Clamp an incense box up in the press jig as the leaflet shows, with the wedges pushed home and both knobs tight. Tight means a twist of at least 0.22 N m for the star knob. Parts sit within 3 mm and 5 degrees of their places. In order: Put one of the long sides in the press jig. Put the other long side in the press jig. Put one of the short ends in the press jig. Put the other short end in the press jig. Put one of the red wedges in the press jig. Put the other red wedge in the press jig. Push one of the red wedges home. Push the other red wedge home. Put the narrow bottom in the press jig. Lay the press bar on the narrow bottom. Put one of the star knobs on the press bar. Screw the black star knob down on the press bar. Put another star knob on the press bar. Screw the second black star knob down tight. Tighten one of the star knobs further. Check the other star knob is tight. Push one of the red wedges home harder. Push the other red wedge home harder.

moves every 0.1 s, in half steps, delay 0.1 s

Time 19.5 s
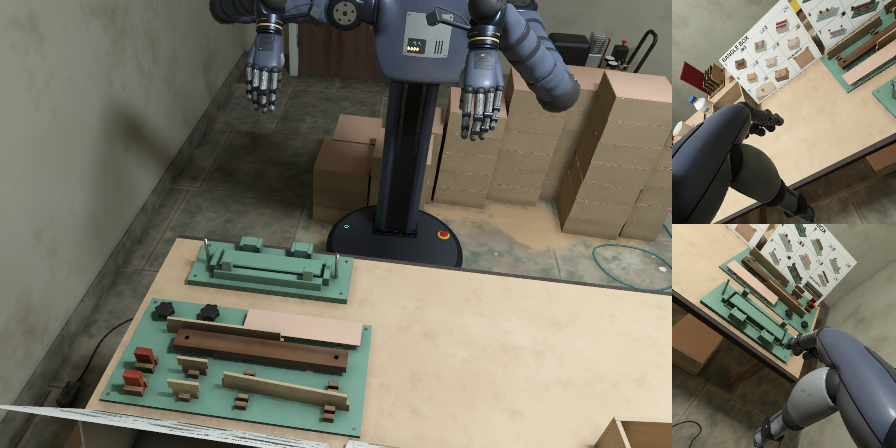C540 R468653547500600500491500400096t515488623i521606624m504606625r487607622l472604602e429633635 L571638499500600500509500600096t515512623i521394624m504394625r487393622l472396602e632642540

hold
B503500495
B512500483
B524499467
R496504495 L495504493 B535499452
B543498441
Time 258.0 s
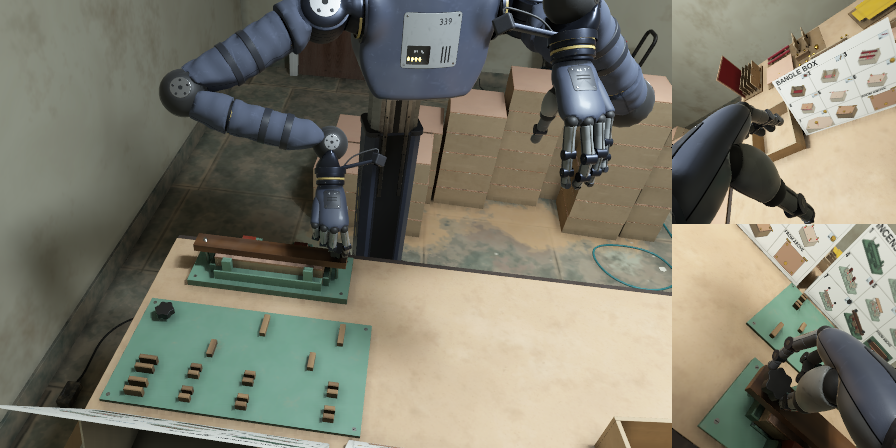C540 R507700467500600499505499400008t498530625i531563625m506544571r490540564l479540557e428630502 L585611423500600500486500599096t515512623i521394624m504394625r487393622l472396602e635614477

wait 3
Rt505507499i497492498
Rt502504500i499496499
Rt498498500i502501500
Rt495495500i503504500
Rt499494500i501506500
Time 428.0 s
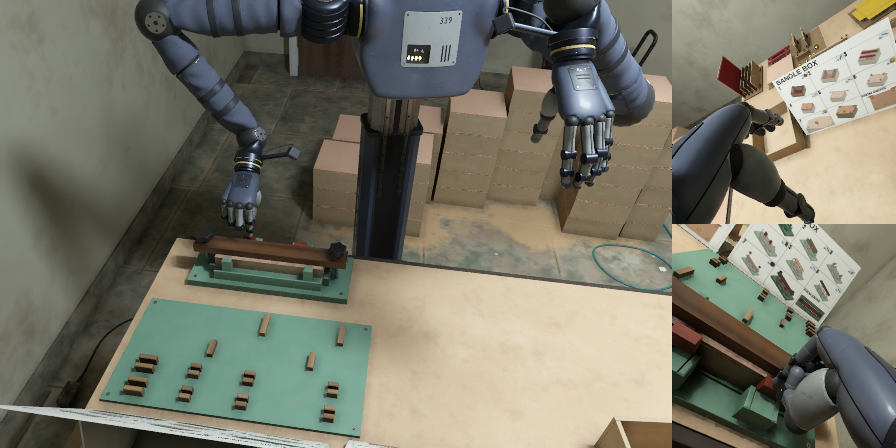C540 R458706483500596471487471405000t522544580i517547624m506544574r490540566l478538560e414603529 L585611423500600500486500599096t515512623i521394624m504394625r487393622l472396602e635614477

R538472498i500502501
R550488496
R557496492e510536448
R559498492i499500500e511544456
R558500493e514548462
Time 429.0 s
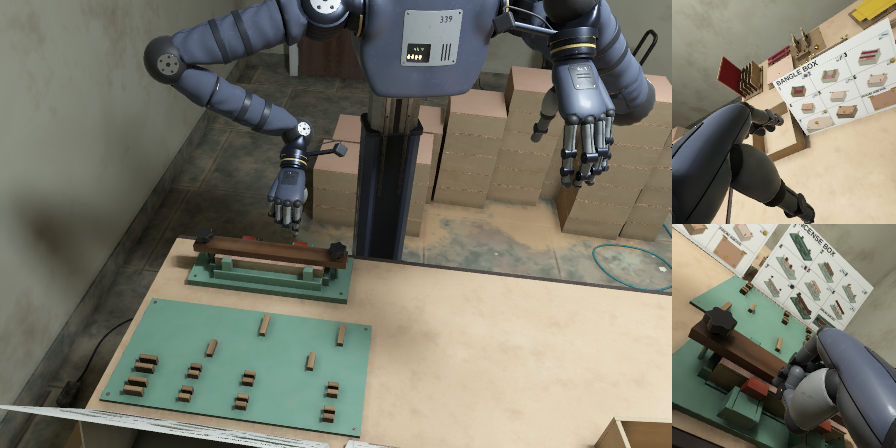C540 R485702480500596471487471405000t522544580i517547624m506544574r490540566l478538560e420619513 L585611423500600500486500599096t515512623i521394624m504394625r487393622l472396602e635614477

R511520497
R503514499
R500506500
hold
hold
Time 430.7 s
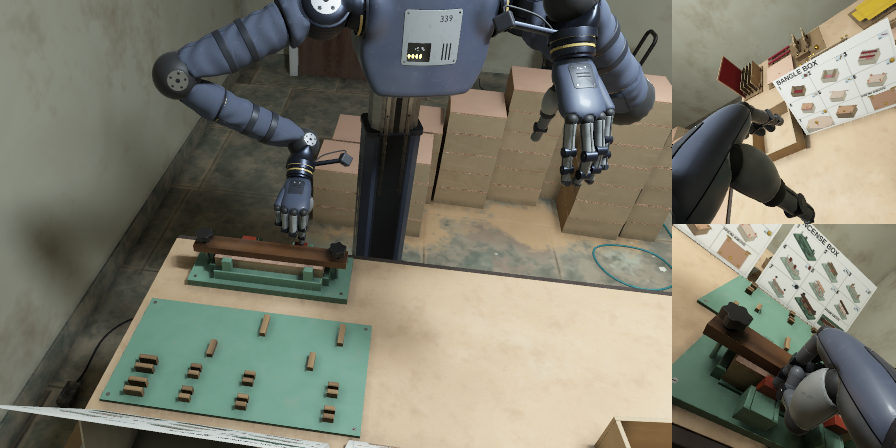C540 R487707480500595469487469406000t522544580i517548624m506544574r490540566l478538560e423625509 L585611424500600500486500599096t515512623i521394624m504394625r487393622l472396602e635614477

hold
Ri500501500
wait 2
Ri500499500
hold
Ri500500501
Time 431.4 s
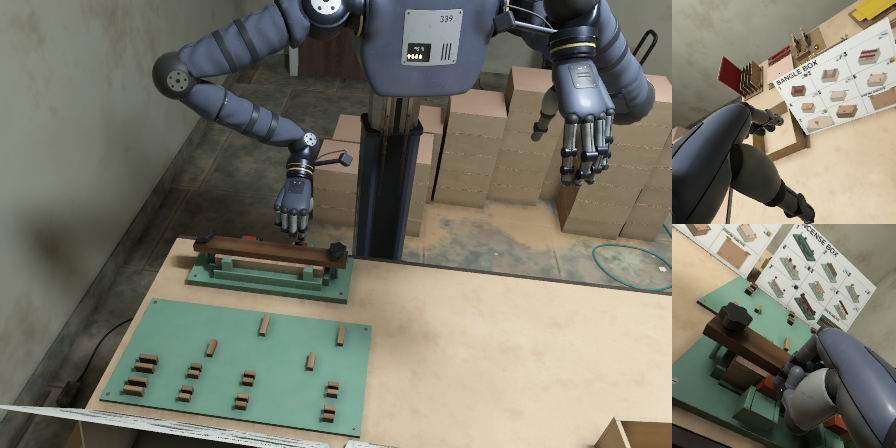C540 R487707480500595468487468406000t522544580i517548624m506544574r490540566l478538560e423626509 L585611424500600500486500599096t515512623i521394624m504394625r487393622l472396602e635614477

hold
Ri500501500
Ri500502501
R498532499i500501500
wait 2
R498526499
R498518499
R497502501
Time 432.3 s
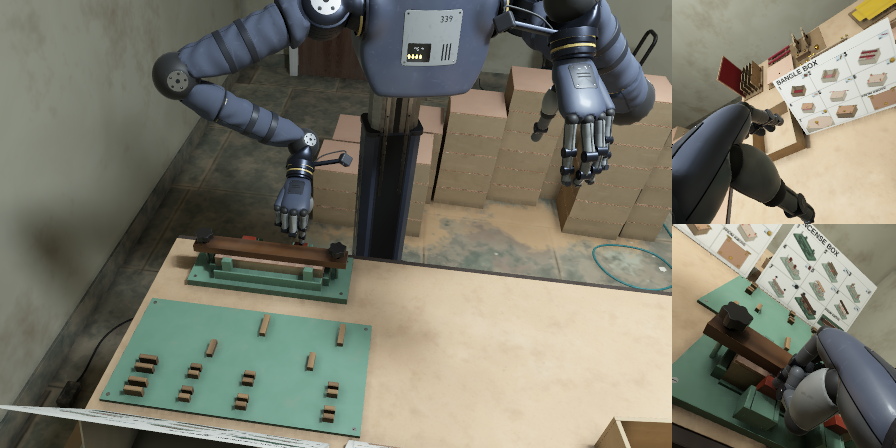C540 R487707480500595469487469406000t521544580i517547624m506544574r490540566l478538560e423626509 L585611424500600500486500599096t515512623i521394624m504394625r487393622l472396602e635614477

R497482501
R495458497
R491440495502500501500i500501500
R476442485504500500500
R462448470506500501500
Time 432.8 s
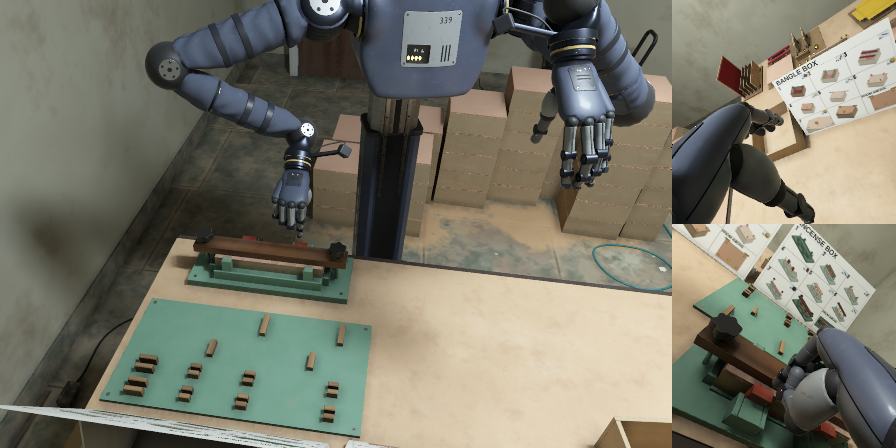C540 R486699479499596472487472405000t521544580i518546624m506544574r490540566l478538560e420619513 L585611423500600500486500599096t515512623i521394624m504394625r487393622l472396602e635614477

R452454462511500501500i500501500
R449458460514500499500
R449458460516500500500
R450456463516500500500i500501500
R451458461516500500500
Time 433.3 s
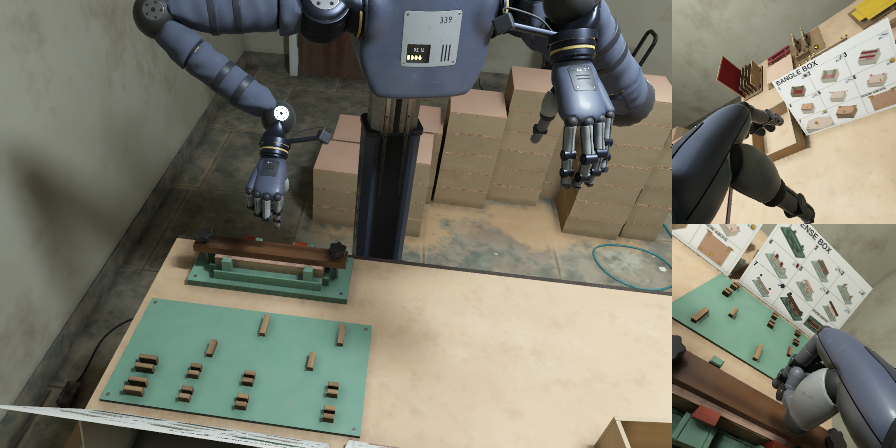C540 R473687470499598483487483402000t521544580i518545624m506544574r490540566l478538560e414599529 L585611423500600500486500599096t515512623i521394624m504394625r487393622l472396602e635614477

R452462462516500500500
R460466469516500500500
R468472475514500499500e501492519
R479482484510500499500
R489490491504500500500
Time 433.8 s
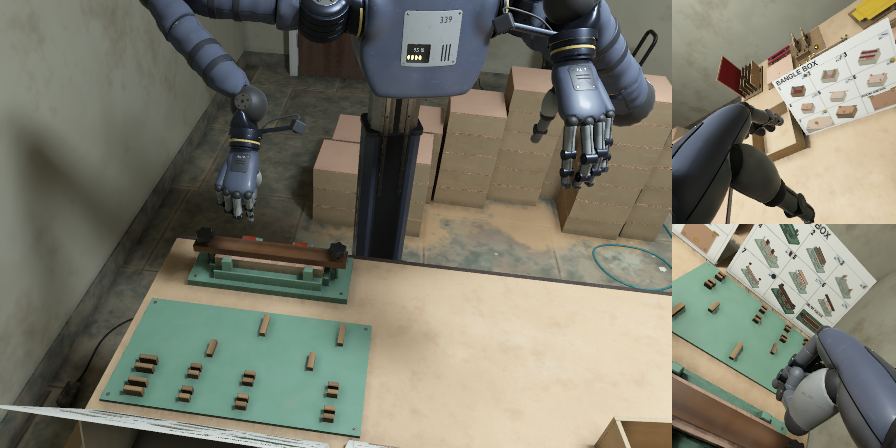C540 R461677462500600497488497401000t521544580i518545624m506544574r490540566l478538560e414592539 L585611423500600500486500599096t515512623i521394624m504394625r487393622l472396602e635614477

hold
R500500500502500501500
R500500500
hold
hold
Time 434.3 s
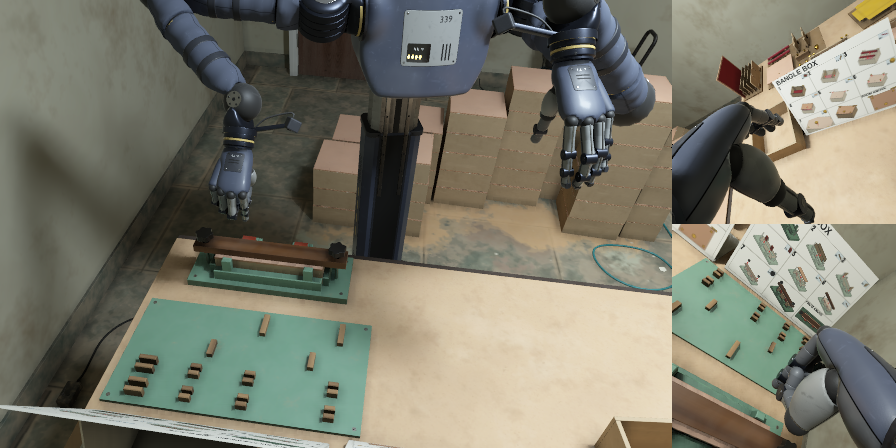C540 R460675461500600500488500401000t521544580i518545624m506544574r490540566l478538560e414592539 L585611423500600500486500599096t515512623i521394624m504394625r487393622l472396602e635614477

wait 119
Ri499502501
Rt499501507i498510503m500499504r500500501
Rt498494527i498525505m499502520r500499513l501499505
Rt495470542i501546503m498522542r499507537l501501526
Rt495447535i503545500m498555545r497544553l497525546
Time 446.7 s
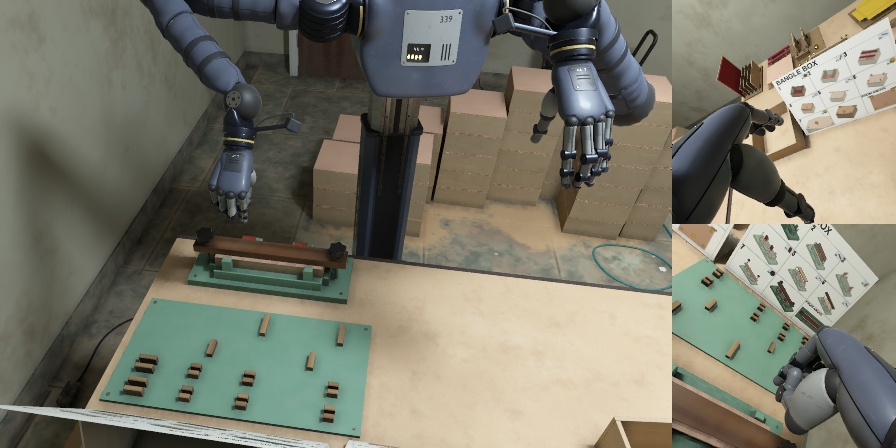C540 R460675461499600500488500401000t521544589i516554626m506543580r490539569l478538561e414592539 L585611423500600500486500599096t515512623i521394624m504394625r487393622l472396602e635614477

Rt496452518i502534497m499554530r497561543l491557540
Rt498469502i502523495m500538510r499554519l491563518
Rt499487498i503514496m500519500r500532501l496544497
Rr500514497l502516494
Rl503506497
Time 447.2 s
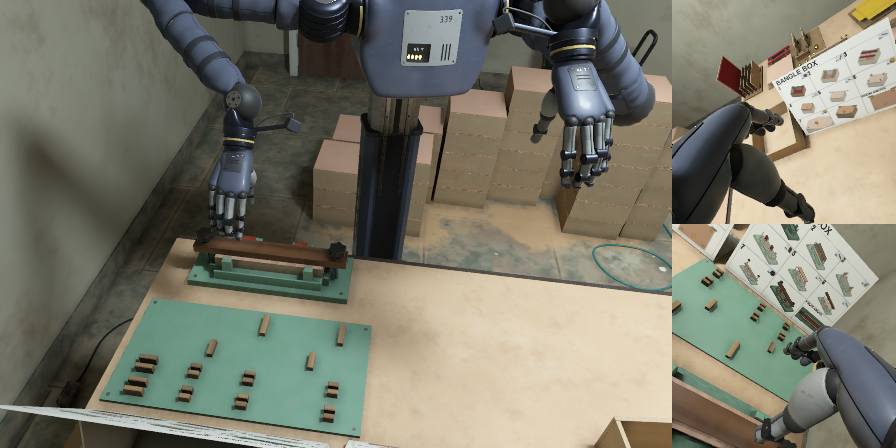C540 R460675461499600500488500401095t515490623i519600626m504601626r488600623l469599606e414592539 L585611423500600500486500599096t515512623i521394624m504394625r487393622l472396602e635614477

hold
Rr500501500
hold
hold
hold
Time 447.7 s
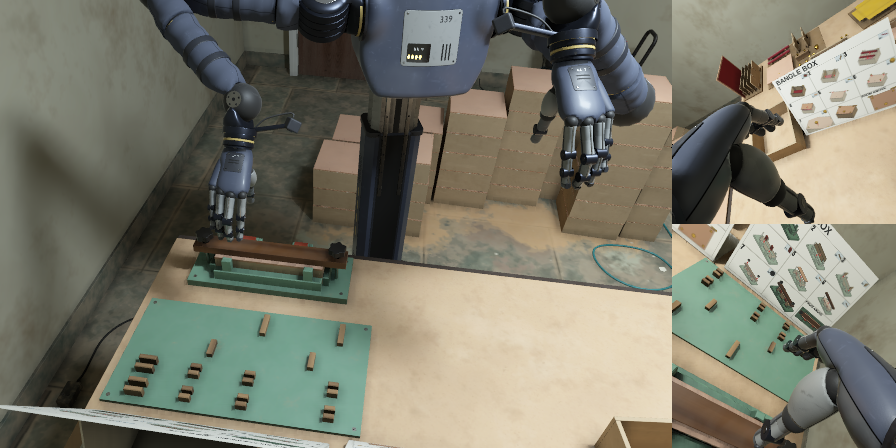C540 R460675461499600500488500401096t515487623i521602626m504606625r487607621l472604602e414592539 L585611423500600500486500599096t515512623i521394624m504394625r487393622l472396602e635614477

hold
hold
hold
hold
hold
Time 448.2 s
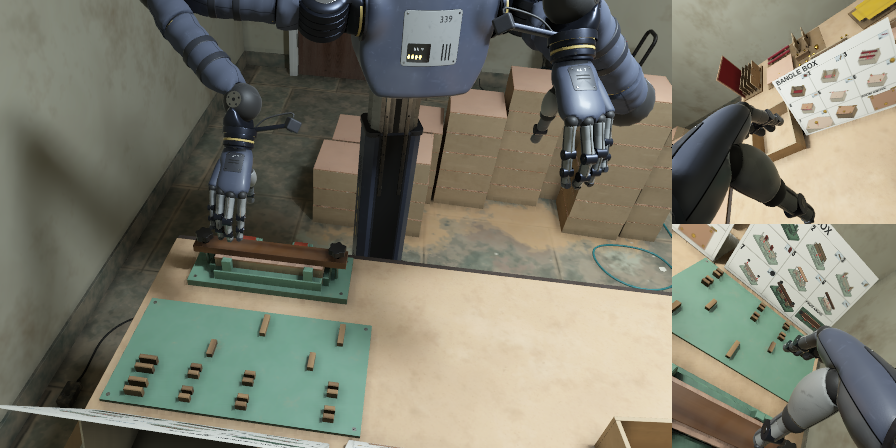C540 R460675461499600500488500401096t515487623i521602626m504606625r487607622l472604602e414592539 L585611423500600500486500599096t515512623i521394624m504394625r487393622l472396602e635614477

done
